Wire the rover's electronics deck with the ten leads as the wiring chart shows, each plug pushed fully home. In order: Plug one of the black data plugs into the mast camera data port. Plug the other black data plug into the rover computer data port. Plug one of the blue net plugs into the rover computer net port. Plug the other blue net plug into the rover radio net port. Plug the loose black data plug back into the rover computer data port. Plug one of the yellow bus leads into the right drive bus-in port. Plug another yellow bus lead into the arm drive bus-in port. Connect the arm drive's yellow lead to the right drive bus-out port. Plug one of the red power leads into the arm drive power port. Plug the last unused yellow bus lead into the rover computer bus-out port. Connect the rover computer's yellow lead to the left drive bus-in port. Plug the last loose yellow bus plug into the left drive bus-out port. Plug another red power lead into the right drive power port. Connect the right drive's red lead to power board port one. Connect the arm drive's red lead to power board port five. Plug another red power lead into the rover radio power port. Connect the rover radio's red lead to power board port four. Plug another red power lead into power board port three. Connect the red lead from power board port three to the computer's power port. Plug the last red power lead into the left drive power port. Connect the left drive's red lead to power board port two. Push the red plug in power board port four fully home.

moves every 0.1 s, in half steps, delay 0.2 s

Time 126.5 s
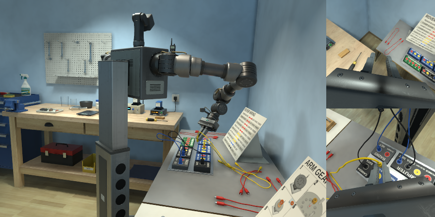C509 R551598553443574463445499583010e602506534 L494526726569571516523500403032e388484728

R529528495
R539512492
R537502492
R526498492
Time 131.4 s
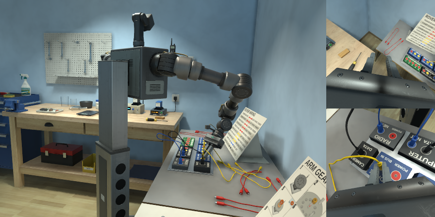C509 R559618550443574464446500584010e600518537 L494526726569571516523500403032e388484728

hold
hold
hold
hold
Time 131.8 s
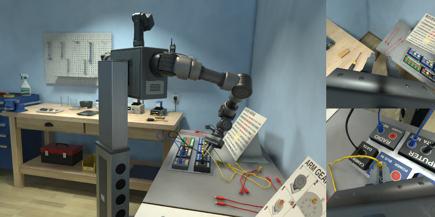C509 R559618550443574464446500584010e600518537 L494526726569571516522500403032e388484728

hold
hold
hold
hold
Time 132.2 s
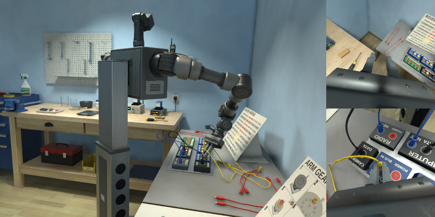C509 R559618550443574464446500584010e600518537 L494526726569571516522500403032e388484728

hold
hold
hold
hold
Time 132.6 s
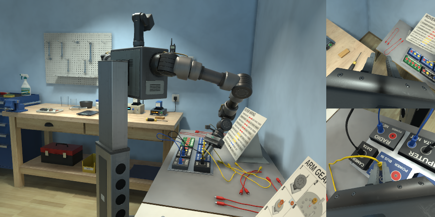C509 R559618550443574464446500584010e600518537 L494526726569571516522500403032e388484728

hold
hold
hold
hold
